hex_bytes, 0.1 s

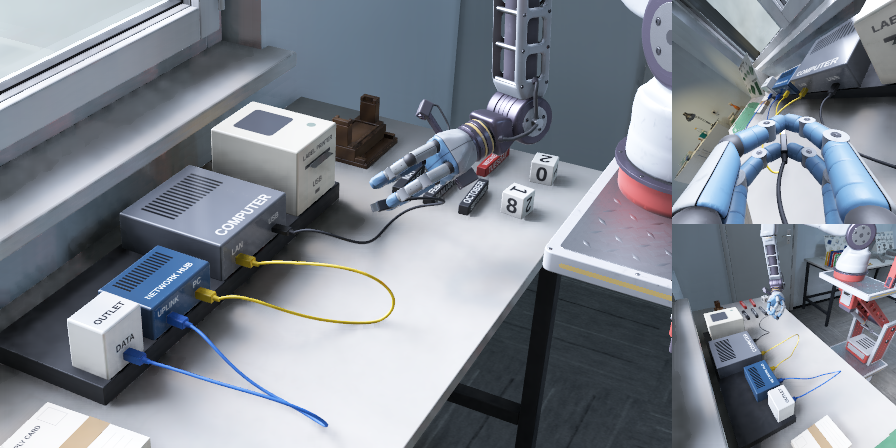R 92 787 1422, -81 25 -53, -23 69 69, 0, tips 18 -3 145, 18 5 146, -18 9 145, -18 -9 145. Base. Camera 1661, 1 51 86, 100 -2 0

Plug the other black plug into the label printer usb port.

82B8267EA7E2846875FFF800800800800800800800800800800800800800800800
